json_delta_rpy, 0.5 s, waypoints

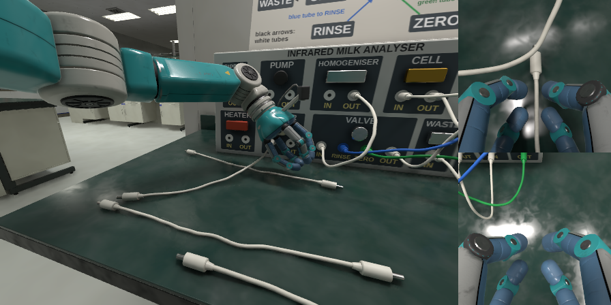R 448 -368 230, 57 0 -82, -57 -71 -40, 22, tips 0 -18 123, 18 0 123, 0 18 123, -18 0 123. L 569 5 47, -18 -68 -71, -81 -30 50, 22, tips 0 18 123, 18 0 123, 0 -18 123, -18 0 123. Base. Head 19 19. Camera 166 30 193, 89 31 -33, 32 -95 0

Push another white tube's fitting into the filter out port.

{"right": {"position": {"x": -0.2, "y": 0.1, "z": 0.1}, "thumb": {"thumb_x": 0.0, "thumb_y": -0.1, "thumb_z": 0.0}, "index": {"index_x": 0.1, "index_y": 0.0, "index_z": 0.0}, "middle": {"middle_x": 0.0, "middle_y": -0.1, "middle_z": 0.0}, "ring": {"ring_x": 0.3, "ring_y": 0.0, "ring_z": -0.1}}, "left": {"position": {"x": 0.2, "y": -1.7, "z": -8.5}, "rotation": {"roll": 0.5, "pitch": 0.1, "yaw": 0.6}, "thumb": {"thumb_x": 0.0, "thumb_y": 0.1, "thumb_z": 0.0}, "index": {"index_x": -0.4, "index_y": 0.0, "index_z": 0.3}, "middle": {"middle_x": 0.0, "middle_y": 0.1, "middle_z": 0.0}, "ring": {"ring_x": 0.1, "ring_y": 0.0, "ring_z": 0.0}}}
